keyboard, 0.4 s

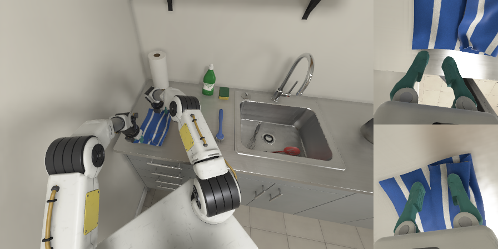R -152 720 668, 9 95 31, 98 -3 -19, 36. L -248 694 449, 3 98 19, 95 3 -31, 21. Camera 1658, 0 79 62, 100 0 0

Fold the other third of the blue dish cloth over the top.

R> a24 r1 w2 i2 L> a9 r1 w14 q2 l1 z15
